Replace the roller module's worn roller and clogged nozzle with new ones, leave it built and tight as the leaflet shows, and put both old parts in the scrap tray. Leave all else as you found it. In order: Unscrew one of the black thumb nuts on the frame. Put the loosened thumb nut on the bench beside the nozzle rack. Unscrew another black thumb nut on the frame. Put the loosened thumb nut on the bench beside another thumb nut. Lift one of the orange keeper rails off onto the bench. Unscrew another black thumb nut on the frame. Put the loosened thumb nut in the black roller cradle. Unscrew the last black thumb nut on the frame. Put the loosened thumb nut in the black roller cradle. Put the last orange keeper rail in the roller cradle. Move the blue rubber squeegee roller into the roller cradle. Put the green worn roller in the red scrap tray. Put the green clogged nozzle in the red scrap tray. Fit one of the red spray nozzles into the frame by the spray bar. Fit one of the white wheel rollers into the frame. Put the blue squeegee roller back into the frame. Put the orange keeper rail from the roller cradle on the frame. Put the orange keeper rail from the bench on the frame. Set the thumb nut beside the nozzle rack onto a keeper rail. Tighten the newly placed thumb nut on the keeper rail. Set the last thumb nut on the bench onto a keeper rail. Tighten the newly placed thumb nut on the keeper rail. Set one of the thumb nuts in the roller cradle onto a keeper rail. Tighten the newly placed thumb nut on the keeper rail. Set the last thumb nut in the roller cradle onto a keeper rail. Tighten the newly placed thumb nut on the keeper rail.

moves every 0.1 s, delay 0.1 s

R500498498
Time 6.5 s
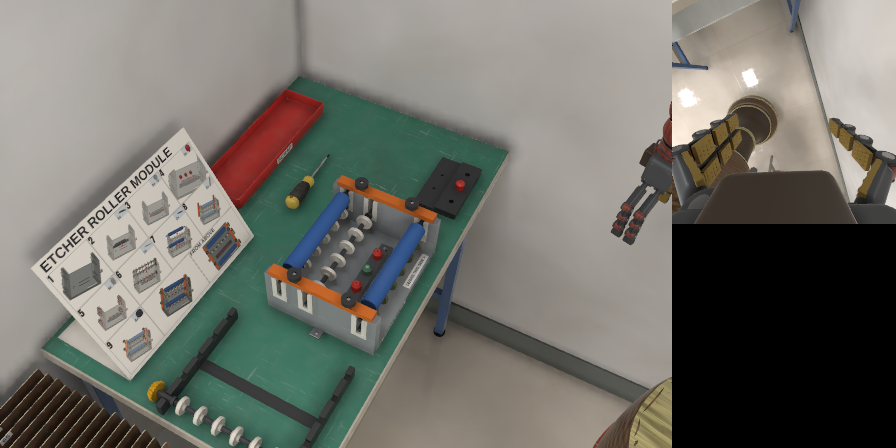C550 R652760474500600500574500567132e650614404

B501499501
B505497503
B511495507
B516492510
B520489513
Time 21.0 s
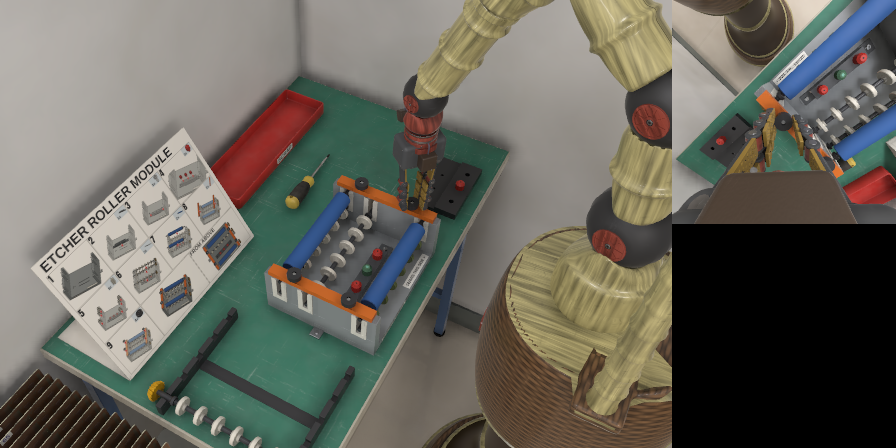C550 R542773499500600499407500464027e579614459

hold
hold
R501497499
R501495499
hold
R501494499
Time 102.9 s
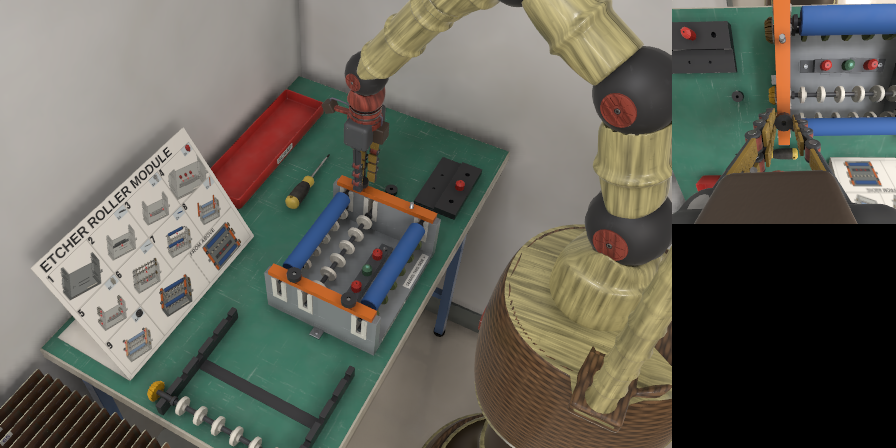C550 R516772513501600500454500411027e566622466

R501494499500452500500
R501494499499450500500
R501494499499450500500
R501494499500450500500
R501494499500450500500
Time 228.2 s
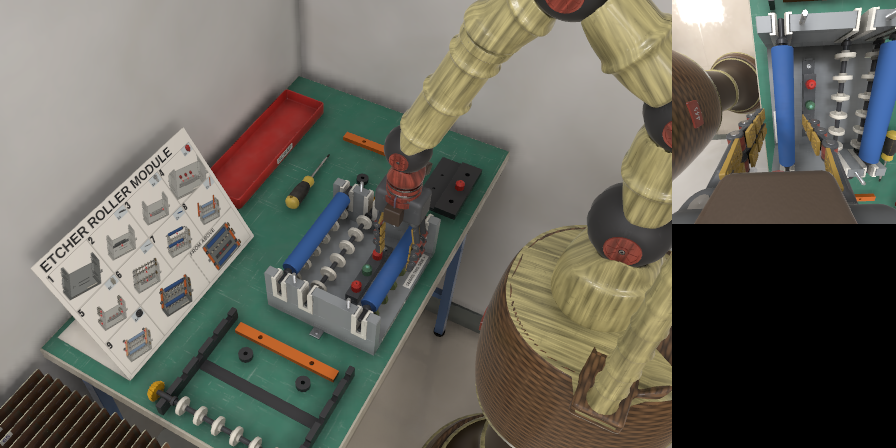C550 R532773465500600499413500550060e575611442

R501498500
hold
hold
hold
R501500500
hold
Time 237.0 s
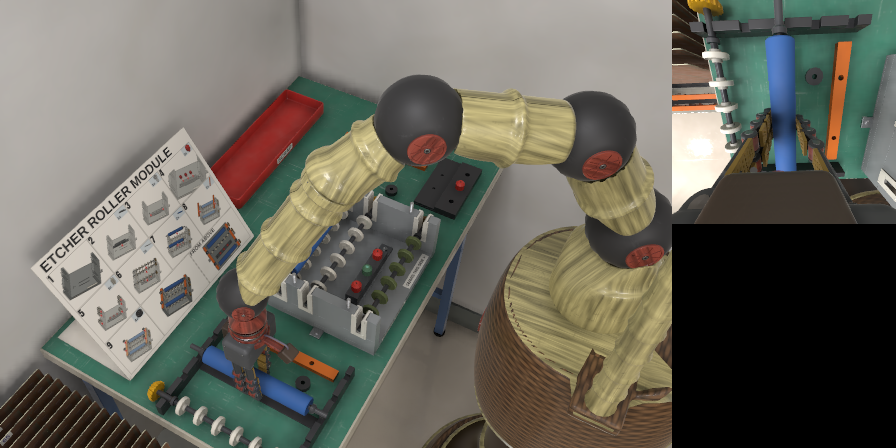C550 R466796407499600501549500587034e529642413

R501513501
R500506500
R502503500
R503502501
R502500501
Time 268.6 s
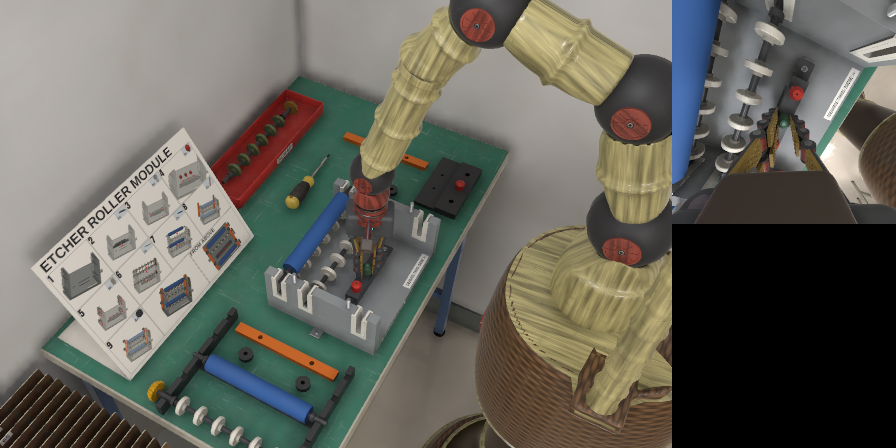C550 R519794472501600501600499493019e554629453

hold
hold
R501496501
R501492501
R501489501
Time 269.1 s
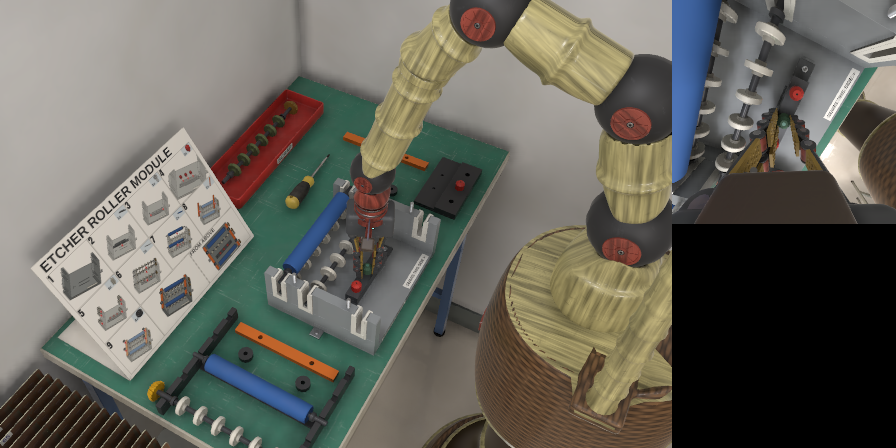C550 R519794472501600501600499494019e554628453

R501489501
R502491501
R501492500
R501494500
R501497500
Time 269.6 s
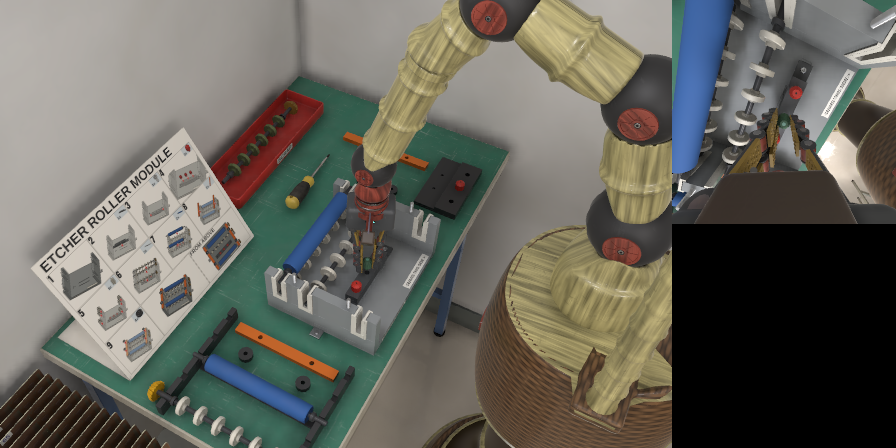C550 R519789472500600501600500493019e557625452

hold
hold
R502485500
R502471500
R502465500
R502470500
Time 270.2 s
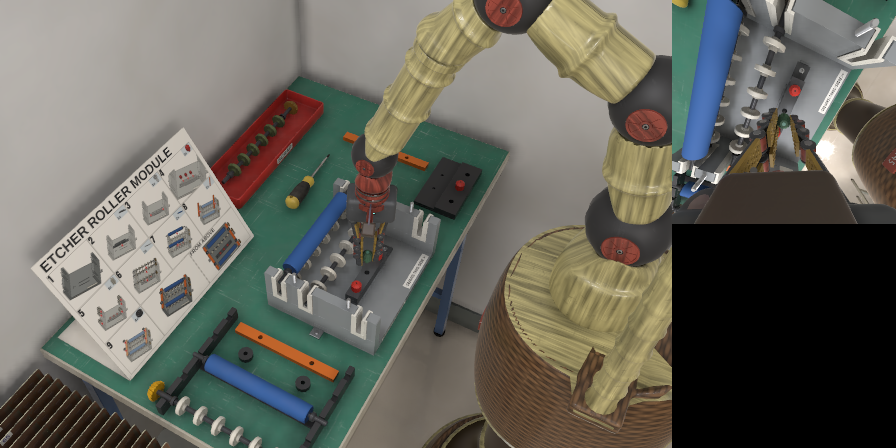C550 R519782472500600501600500493019e561621449

R501482501
R500493501
hold
hold
R496489509500493500500
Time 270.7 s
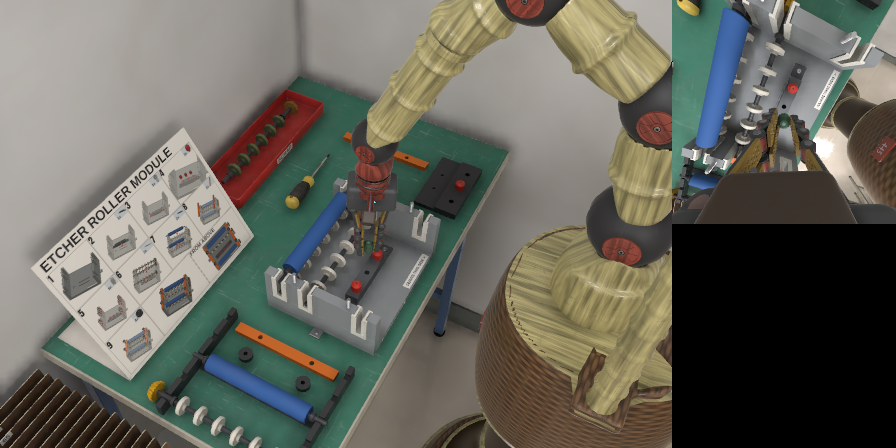C550 R519775472500600501600500493019e565616447

R491479517500486500500
R488474521500483500500
R488477521500483500500
R484486528500483501500
R480495534501483501500
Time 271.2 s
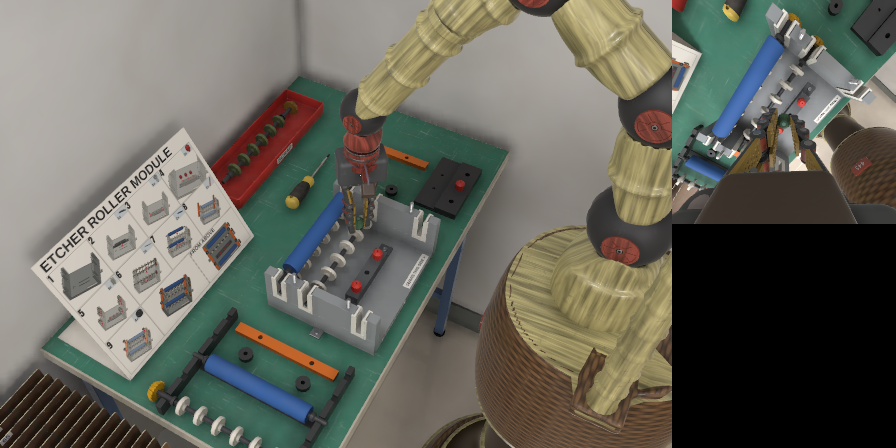C550 R513766481500600501598500520019e568613448

R477498538502484502500
R477498539502484503500
R478498538502484503500
R478498537503484502500
R477498538503484502500
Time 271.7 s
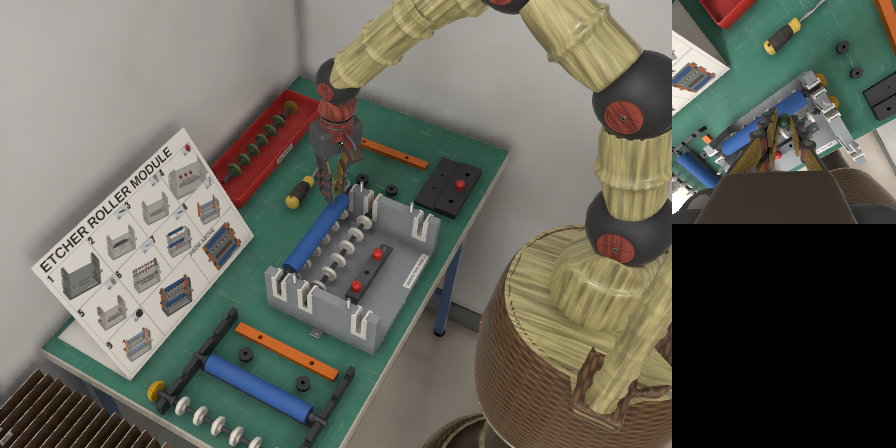C550 R500765502496600502587502549019e562619458

R477499538503484502500
R477498538503485502500
R477499536503485502500
R473504528503488503500
R471511520502492503500
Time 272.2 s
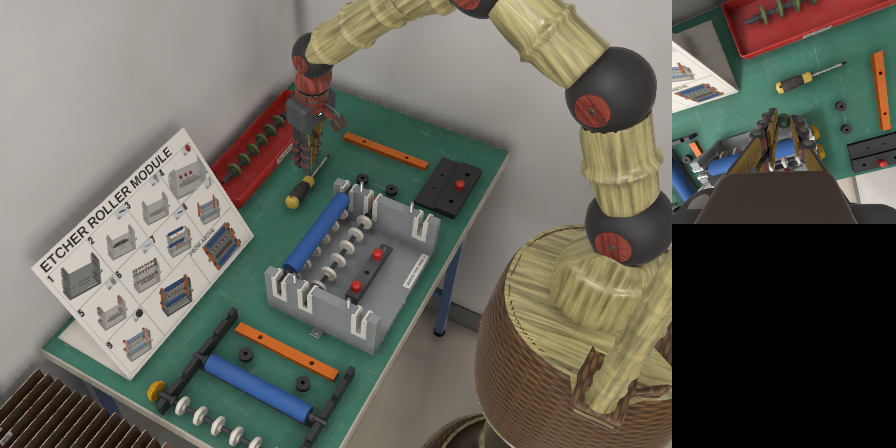C550 R486766522493600504569502572019e555628468

R469514516503493502500
R468514515503493502500
R469514515502494503500
R469514516502494503500
R469514516503493503500
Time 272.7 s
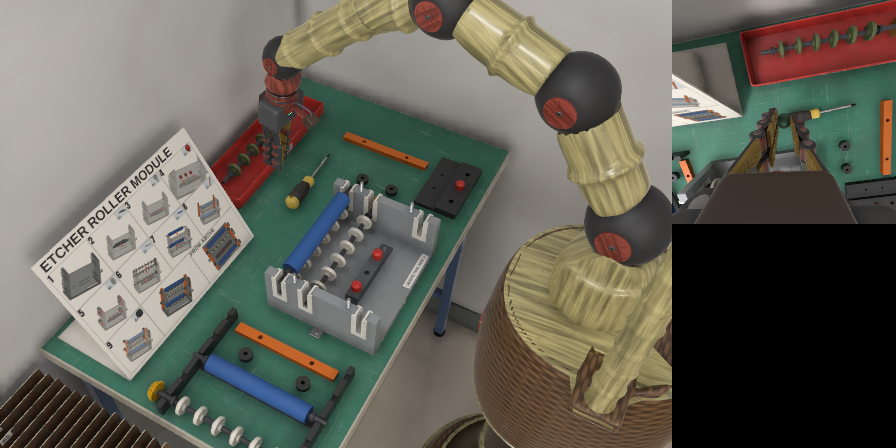C550 R469774532489599506559502581019e544641475

R468513515503493503500
R468512515503494503500
R470514515502494502500
R478521511502496502500
R487529506
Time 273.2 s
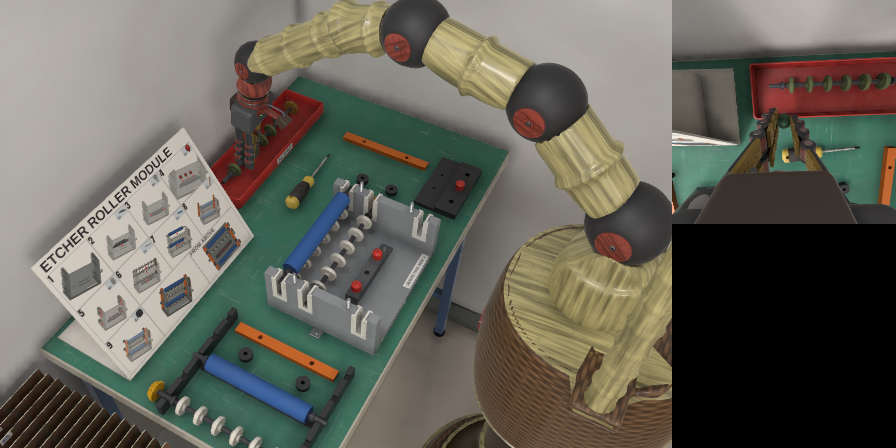C550 R452783541486599508548500587019e535658481

R491532504
R492530504
R496518502
R500506499
hold
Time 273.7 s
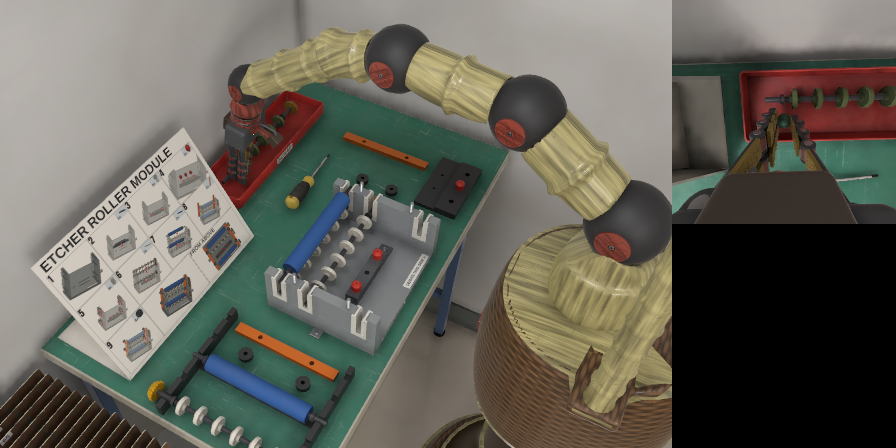C550 R447797544484598509548500588019e530673484

R502497498
hold
hold
R500499499
hold
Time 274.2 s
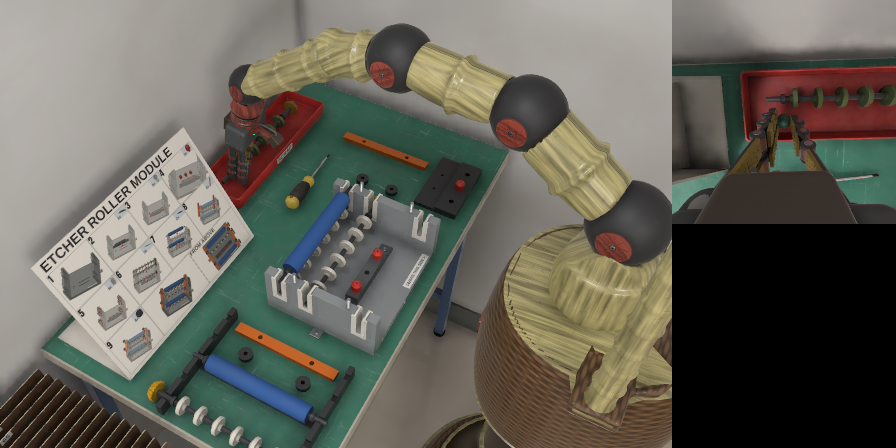C550 R447797543484598509548500588019e530673484

hold
hold
R501505499
R501512499
R501512499
R501507500
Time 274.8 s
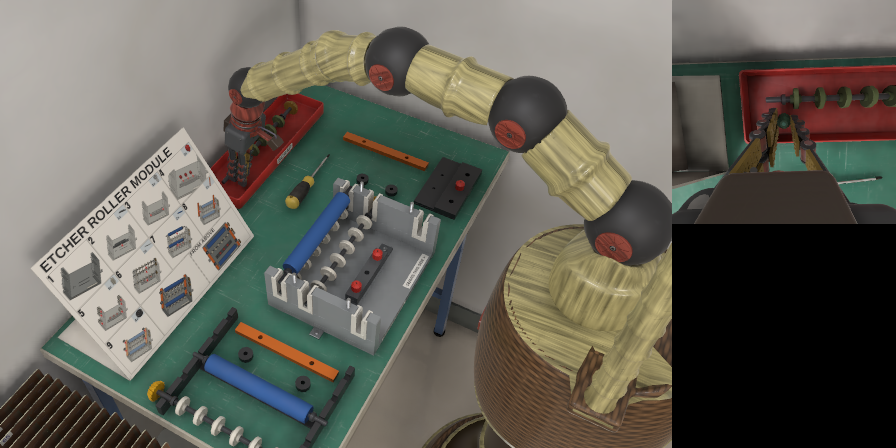C550 R447799543484598509548500588019e529675484

R502503500
R502506499
hold
hold
R502506499499500499517
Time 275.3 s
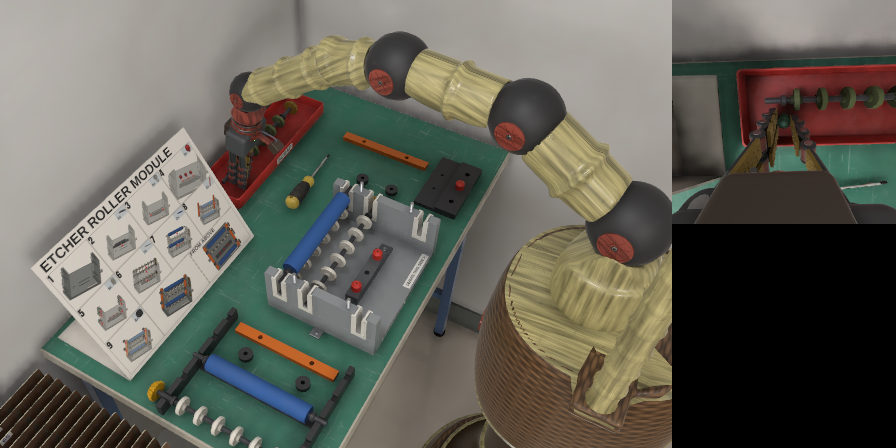C550 R447801543484598509548500588019e529677484

hold
R503505499500500500500
hold
hold
hold
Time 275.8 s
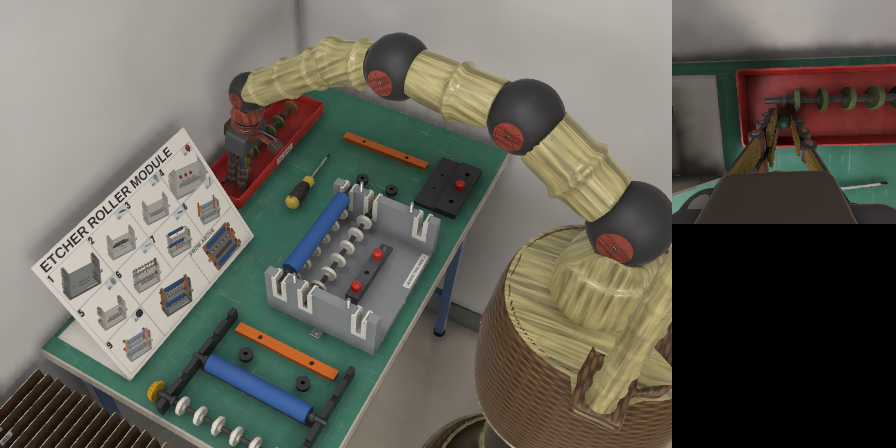C550 R447803543484598509548500588023e529678484

hold
hold
hold
hold
hold
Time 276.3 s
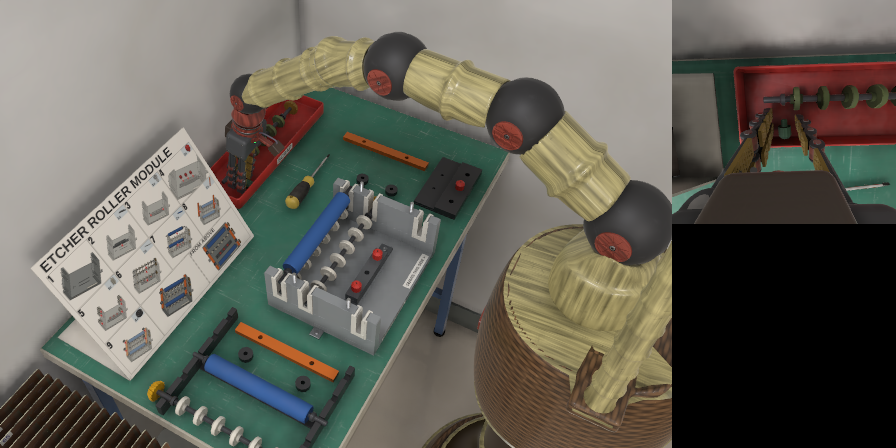C550 R447803543484598509548500588036e529677484

hold
hold
hold
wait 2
R502497499
hold
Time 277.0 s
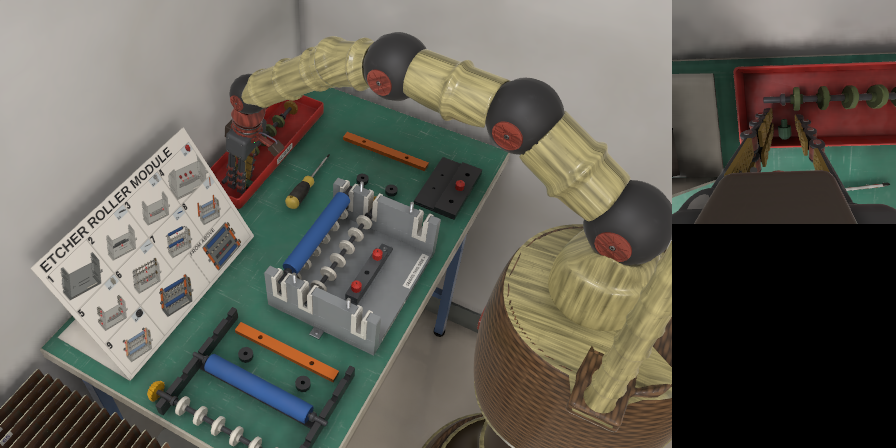C550 R447803543484598509548500588036e529677484

hold
hold
R503488498
R504477498
R505470498
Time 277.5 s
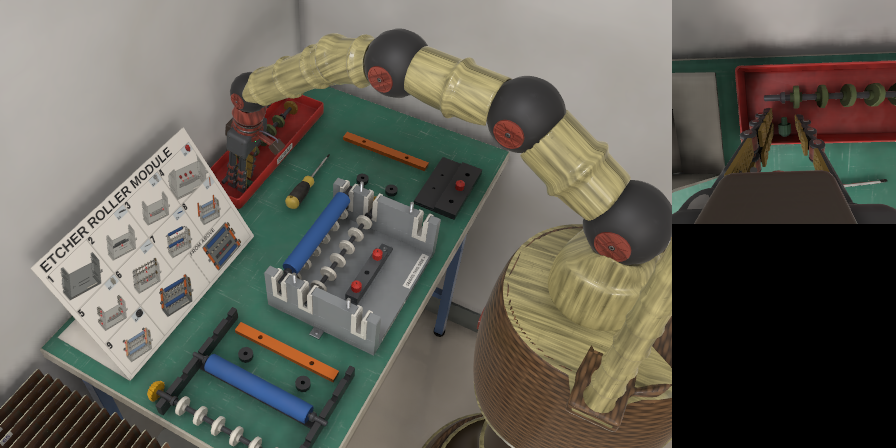C550 R448800543484598509548500588036e529675484

R506472497
R505474497
R504476497
R503485498
hold
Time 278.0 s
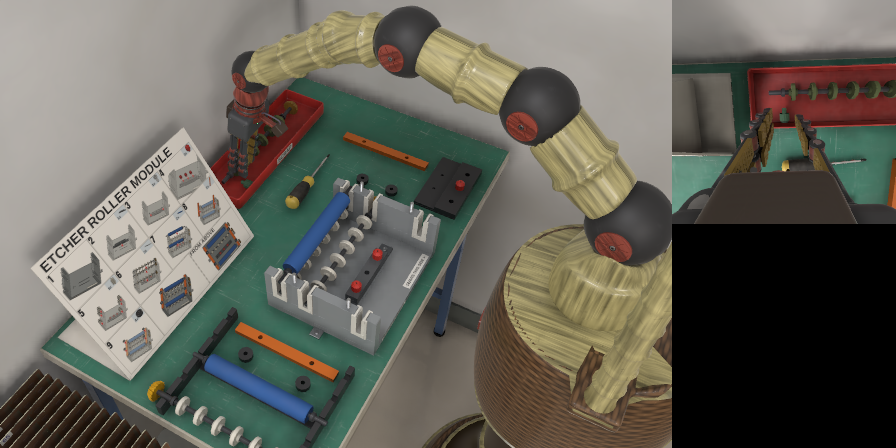C550 R450787542484598509548500588036e533664482

hold
R501498500
hold
hold
hold
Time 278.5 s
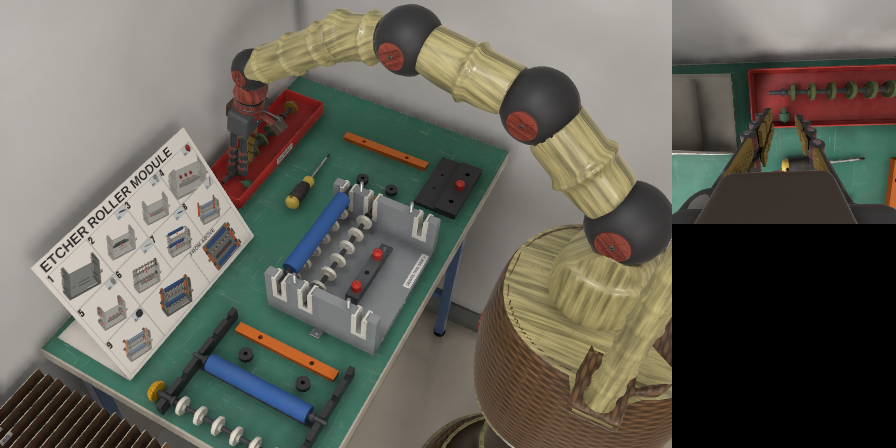C550 R450786542484598509548500588036e533663482

R501498499
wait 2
R516492504499500499500
R532486509
R539482512499500499500
R539483511499500498500
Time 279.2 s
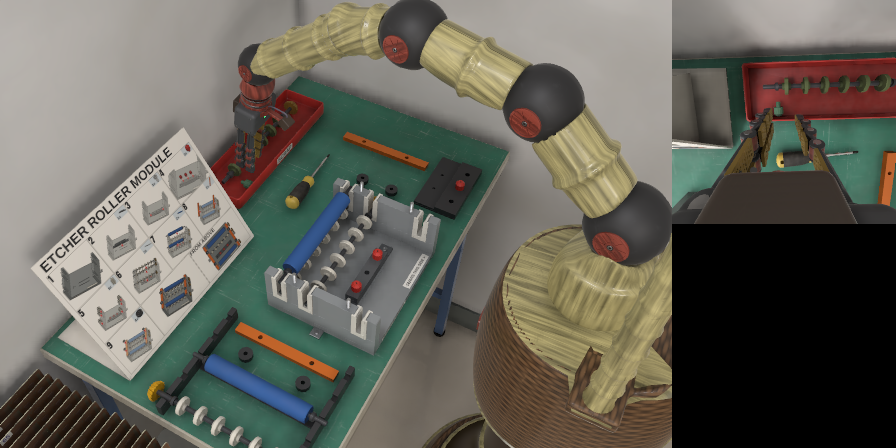C550 R456784544485599508548500587036e536658483

R537484510499500498500
R536485509499500498500
R536485510499500498500
R537484510499500497500
R538484510499500497500
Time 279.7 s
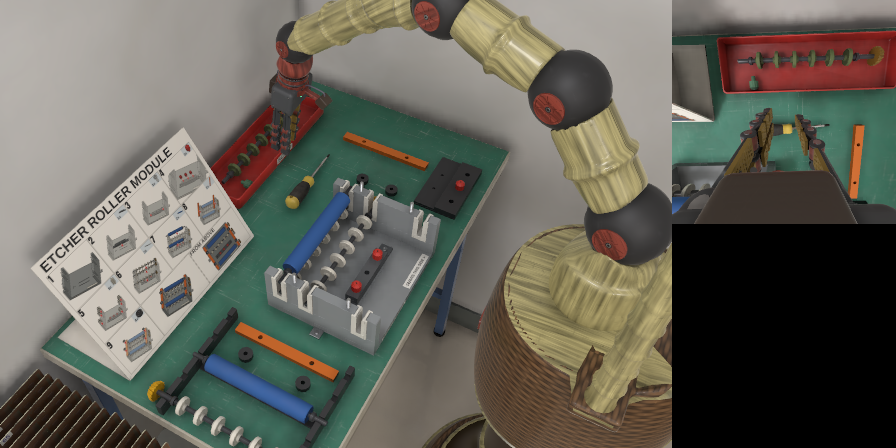C550 R476776550487599507548500588036e547647485

R538484510499500498500
R537484510499500498500
R536485509499500498500
R538492502499499497500
R541499495499498497500
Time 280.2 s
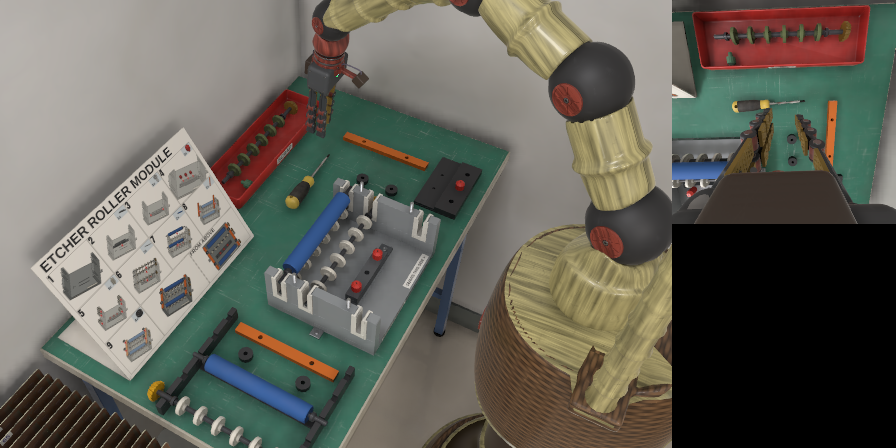C550 R497768556491599505548500588036e558638487

R542503492500497498500
R542503493500497498500
R542503493499496498500
R542503493499496498500
R542503493499497498500
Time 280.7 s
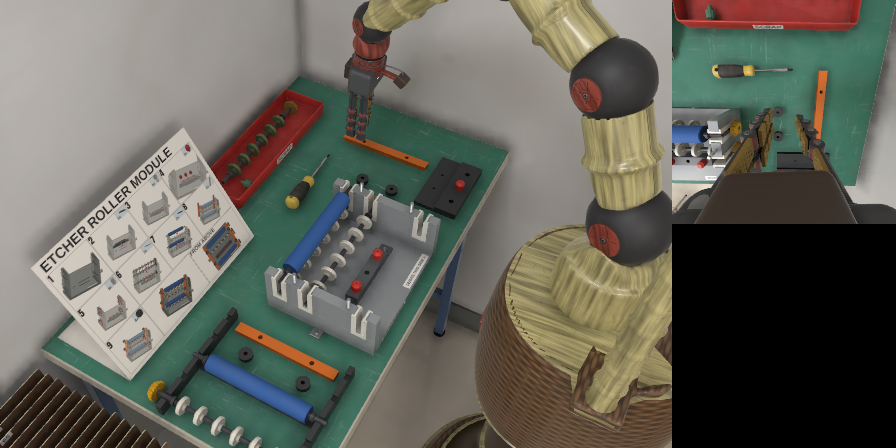C550 R519770553494600503543500590036e568632486

R541503492499497498500
R541502492500497498500
R542503492500497497500
R542503493499497497500
R542503493499497498500
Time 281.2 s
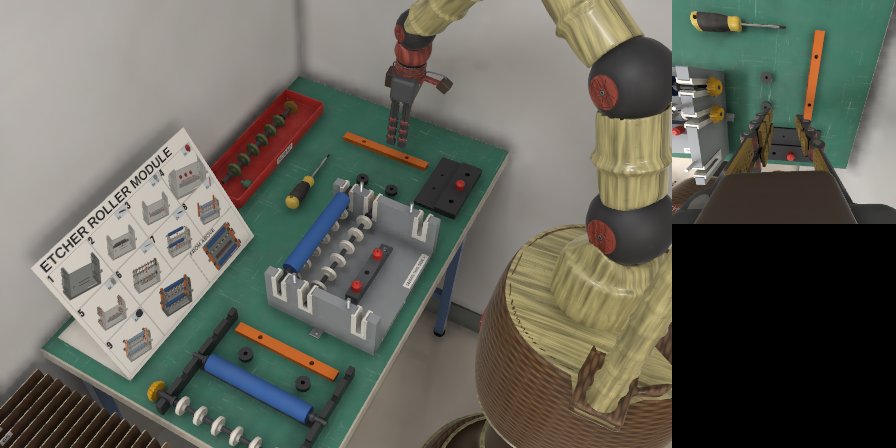C550 R542773550496600502538499593036e579627485

R542503493499497498500
R540505492499496498500
R533513489500495498500
R526521487500493499500
R522525486500492499500
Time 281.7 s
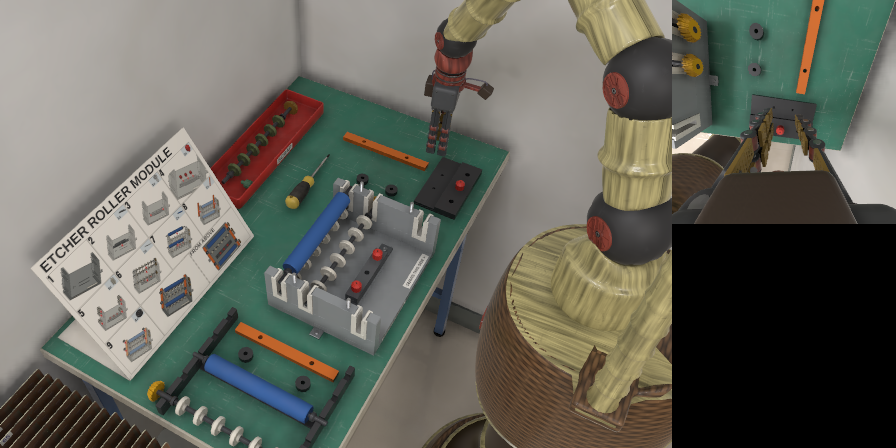C550 R563777546499600500531500595036e588626486

R522525487500493500500
R523525487501493500500
R522523487501493500500
R514513491
R505503496500498499500
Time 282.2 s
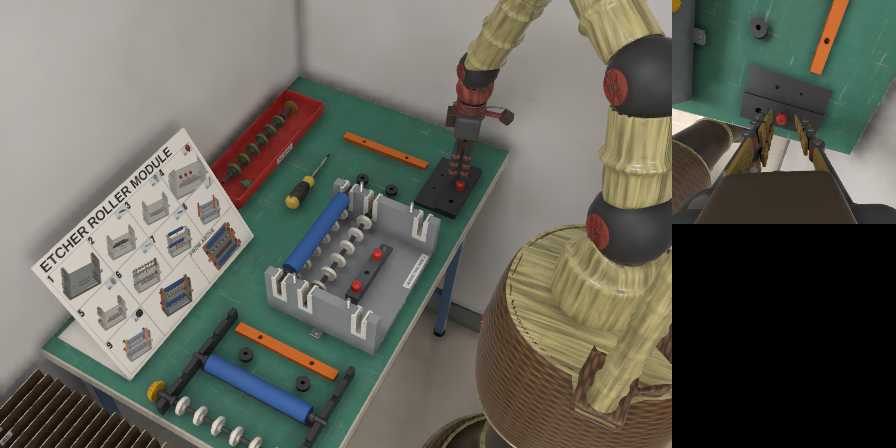C550 R574790541499600500518500598036e592631490

hold
hold
hold
hold
R500499498
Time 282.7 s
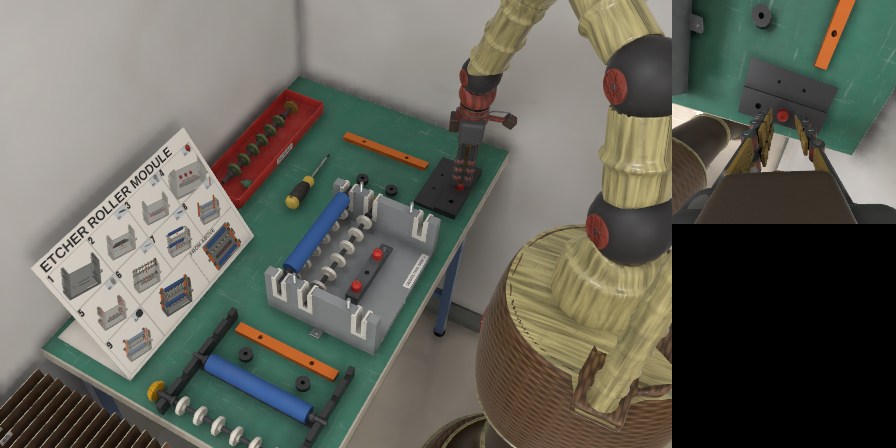C550 R576793539500600500515500599036e592632491

hold
hold
hold
R500504498
R501509498
R501512498
